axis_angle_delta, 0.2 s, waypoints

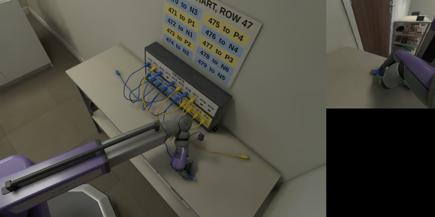R 685 -186 14, 24 -59 -77, -93 -38 0, 0, tips 16 37 121, 16 62 122, 7 33 78, -8 29 70, -16 30 61. Base. Camera 419 -312 873, 33 46 -82, 85 -52 5

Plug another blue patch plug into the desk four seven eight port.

position: 0.2 1.3 2.4; rotation: -0.01 0.03 1.00 2.5; thumb: 0.1 1.2 -0.4; index: 0.2 -1.1 -0.3; middle: 0.0 -0.1 -0.4; ring: 0.0 -0.1 -0.4; little: 0.1 0.0 -0.2
base: 0.0 0.0 0.0
